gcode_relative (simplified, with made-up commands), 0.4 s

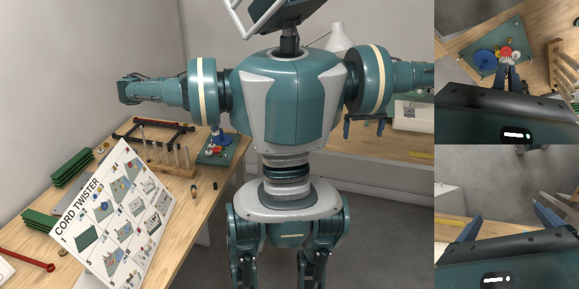R 273 -332 150, 0 0 -100, 0 100 0, 110. L 405 202 147, 10 6 -99, -52 85 0, 9. Base. Camera -817 171 869, 84 2 -55, -3 -100 -7

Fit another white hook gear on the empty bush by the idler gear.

T2 G91 G1 X20.2 Y-22.6 Z-30.6 A1.5 B-2.2 C1.4 S6.0
